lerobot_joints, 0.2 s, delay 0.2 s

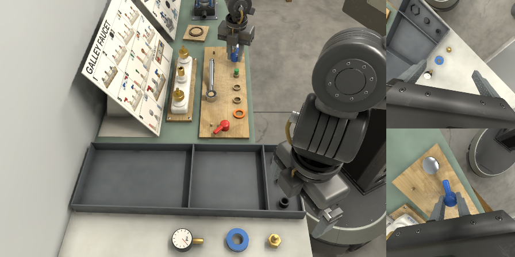R joints 98 53 -122 129 -67 -13 121, 378 -343 50, 0 0 -100, -66 75 0, 26. L joints 111 24 -110 78 -84 21 141, 603 250 239, 0 0 -100, 0 100 0, 110. Torso joints 779. Camera 838 406 761, -22 -58 -78, -90 42 -7
{"right_j1.pos": 97.6, "right_j2.pos": 53.3, "right_j3.pos": -121.9, "right_j4.pos": 129.2, "right_j5.pos": -66.7, "right_j6.pos": -12.5, "right_j7.pos": 120.9, "right_grip.pos": 24, "left_j1.pos": 111.0, "left_j2.pos": 24.3, "left_j3.pos": -109.6, "left_j4.pos": 77.8, "left_j5.pos": -83.8, "left_j6.pos": 20.8, "left_j7.pos": 141.3, "left_grip.pos": 100, "t1.pos": 778.9}

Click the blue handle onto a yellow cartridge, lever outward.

{"right_j1.pos": 107.6, "right_j2.pos": 55.1, "right_j3.pos": -120.1, "right_j4.pos": 127.7, "right_j5.pos": -71.4, "right_j6.pos": -1.7, "right_j7.pos": 113.6, "right_grip.pos": 0, "left_j1.pos": 111.0, "left_j2.pos": 24.3, "left_j3.pos": -109.6, "left_j4.pos": 77.7, "left_j5.pos": -83.8, "left_j6.pos": 20.9, "left_j7.pos": 141.3, "left_grip.pos": 100, "t1.pos": 778.5}
